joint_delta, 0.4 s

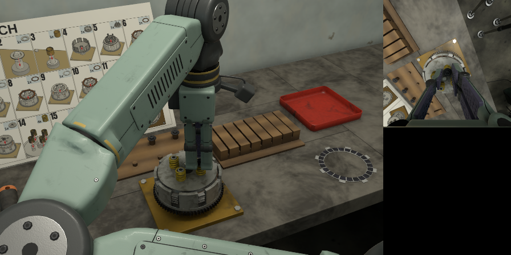R joints -61 96 66 119 72 108 64, 617 14 117, 0 0 -100, -81 58 0, 22. Torso joints 569. Base. Camera 167 286 538, 71 -41 -57, -51 -86 -3

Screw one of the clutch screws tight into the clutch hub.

R456604559500440393172495 T502 B500500500
